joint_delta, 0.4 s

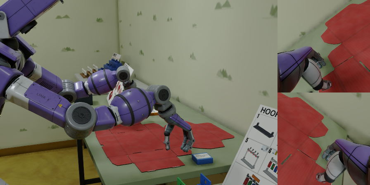R joints 82 18 -36 63 32 -76 16, 671 -159 847, -15 -2 -99, 98 11 -15, 46, tips 15 17 124, 21 78 125, 4 78 125, -12 78 122. L joints 70 30 -19 77 30 -83 15, 625 301 848, -16 -2 -99, -98 -11 16, 46, tips 15 -16 124, 21 -78 125, 4 -78 125, -12 -78 122. Torso joints 406. Base. Camera 327 -1267 1305, 18 96 -21, 98 -19 -3

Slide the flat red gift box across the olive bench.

R471499497498489529506499t500499500i500500500m500500500r500500500 L459505504512496529504499t500500500m500500500r500500500 B500500500
